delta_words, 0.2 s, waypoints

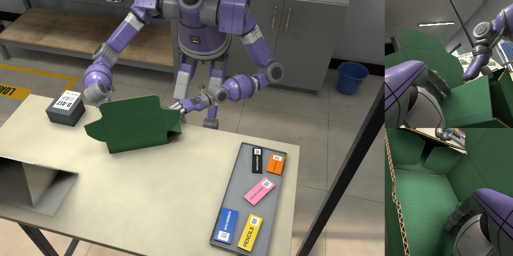R -298 1099 969, 0 100 -1, 85 0 -53, 42, tips 15 18 124, 21 75 126, 4 75 126, -12 76 122. L -103 1054 1016, -70 65 -29, 49 73 47, 75, tips 14 -2 124, 21 -93 125, 3 -91 125, -13 -93 121. Base. Camera 1916, -1 74 67, 100 2 0

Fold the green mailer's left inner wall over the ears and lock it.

R down 4 away 1 tipaway 0 open 1t500500501i500501500m500500500r500501500 L left 4 up 1 near 4 tipnear 2 cw 1 tipright 1t500500500i500499500m501499500r500500500 B500500500
